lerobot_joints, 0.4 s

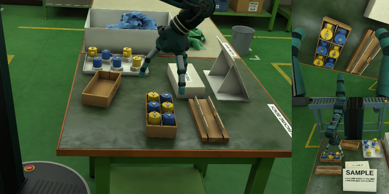R joints 3 50 25 -2 -115 -3, 537 -28 122, 0 0 -100, 100 0 0, 148, tips 0 -84 153, 73 42 153, -73 42 153. Torso joints 811. Base. Camera 570 -986 586, -9 87 -49, 99 14 7
{"j1.pos": 2.9, "j2.pos": 50.2, "j3.pos": 24.9, "j4.pos": -2.1, "j5.pos": -115.0, "j6.pos": -3.1, "grip.pos": 100, "thumb_x.pos": 0.0, "thumb_y.pos": -84.2, "thumb_z.pos": 152.5, "index_x.pos": 72.7, "index_y.pos": 42.0, "index_z.pos": 152.6, "middle_x.pos": -72.7, "middle_y.pos": 42.0, "middle_z.pos": 152.6, "t1.pos": 811.0, "forward.pos": 0.0, "left.pos": 0.0, "turn_left.pos": 0.0}

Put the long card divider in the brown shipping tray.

{"j1.pos": 3.6, "j2.pos": 50.3, "j3.pos": 24.6, "j4.pos": 0.7, "j5.pos": -115.0, "j6.pos": 1.1, "grip.pos": 97, "thumb_x.pos": 0.0, "thumb_y.pos": -81.9, "thumb_z.pos": 152.5, "index_x.pos": 70.6, "index_y.pos": 40.9, "index_z.pos": 152.6, "middle_x.pos": -70.6, "middle_y.pos": 40.9, "middle_z.pos": 152.6, "t1.pos": 811.0, "forward.pos": 0.0, "left.pos": 0.0, "turn_left.pos": 0.0}
